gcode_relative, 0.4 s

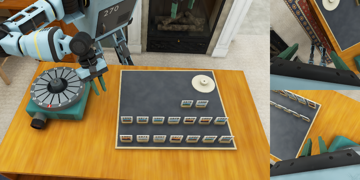R 441 -370 147, 39 -2 -92, -7 -100 0, 23. L 407 145 284, 0 0 -100, 0 -100 0, 110. Base. Camera 917 -599 818, -45 40 -80, 66 75 0

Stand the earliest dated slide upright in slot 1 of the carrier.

T1 G91 G1 X30.1 Y20.5 Z-13.8 A-0.2 B-3.8 C2.4 S23.1
